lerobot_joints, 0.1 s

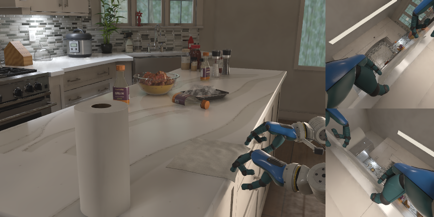R joints -37 19 -25 124 -3 1 4, 375 -110 5, 69 22 -69, 64 28 72, 21, tips 15 22 124, 15 73 126, 6 43 75. L joints -39 17 -23 124 -48 2 47, 375 119 4, 69 -21 -69, -65 24 -72, 22, tips 15 -21 124, 15 -72 125, 6 -43 74. Torso joints 727. Base. Camera 246 941 402, 38 -89 -25, -92 -40 1
{"right_j1.pos": -37.1, "right_j2.pos": 19.3, "right_j3.pos": -24.5, "right_j4.pos": 124.0, "right_j5.pos": -3.4, "right_j6.pos": 0.6, "right_j7.pos": 3.9, "right_grip.pos": 22, "right_thumb_x.pos": 14.8, "right_thumb_y.pos": 21.8, "right_thumb_z.pos": 124.2, "right_index_x.pos": 14.9, "right_index_y.pos": 72.6, "right_index_z.pos": 125.8, "right_middle_x.pos": 6.5, "right_middle_y.pos": 43.4, "right_middle_z.pos": 74.5, "left_j1.pos": -38.7, "left_j2.pos": 16.8, "left_j3.pos": -22.8, "left_j4.pos": 123.9, "left_j5.pos": -47.6, "left_j6.pos": 1.6, "left_j7.pos": 47.5, "left_grip.pos": 23, "left_thumb_x.pos": 15.0, "left_thumb_y.pos": -21.2, "left_thumb_z.pos": 124.3, "left_index_x.pos": 15.0, "left_index_y.pos": -72.4, "left_index_z.pos": 125.2, "left_middle_x.pos": 6.2, "left_middle_y.pos": -43.4, "left_middle_z.pos": 74.3, "t1.pos": 727.1, "forward.pos": 0.0, "left.pos": 0.0, "turn_left.pos": 0.0}

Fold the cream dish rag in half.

{"right_j1.pos": -38.0, "right_j2.pos": 13.7, "right_j3.pos": -23.4, "right_j4.pos": 117.6, "right_j5.pos": -4.3, "right_j6.pos": 12.2, "right_j7.pos": 2.5, "right_grip.pos": 23, "right_thumb_x.pos": 14.9, "right_thumb_y.pos": 21.6, "right_thumb_z.pos": 124.2, "right_index_x.pos": 14.6, "right_index_y.pos": 72.6, "right_index_z.pos": 125.7, "right_middle_x.pos": 6.4, "right_middle_y.pos": 43.4, "right_middle_z.pos": 74.6, "left_j1.pos": -41.8, "left_j2.pos": 3.2, "left_j3.pos": -16.0, "left_j4.pos": 117.2, "left_j5.pos": -48.3, "left_j6.pos": 18.2, "left_j7.pos": 42.2, "left_grip.pos": 23, "left_thumb_x.pos": 15.1, "left_thumb_y.pos": -21.1, "left_thumb_z.pos": 124.3, "left_index_x.pos": 14.6, "left_index_y.pos": -72.5, "left_index_z.pos": 125.2, "left_middle_x.pos": 6.2, "left_middle_y.pos": -43.5, "left_middle_z.pos": 74.2, "t1.pos": 727.2, "forward.pos": 0.0, "left.pos": 0.0, "turn_left.pos": 0.0}
